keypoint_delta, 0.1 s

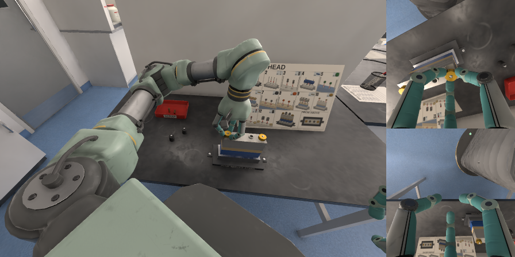R 343 300 38, 0 100 0, -80 0 60, 41, tips 0 -29 146, 24 14 146, -24 14 146. L 122 363 330, 0 100 0, -100 0 -1, 20, tips 0 18 146, 14 -9 146, -15 -10 147. Base. Head 37 46. Camera 1332, 0 72 69, 100 0 0

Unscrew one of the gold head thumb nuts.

R500500500504500497496500503t500500500i500500500m500500500 L500495501497500511503500488t500503500i502499500m498499500 B500500500 E500500
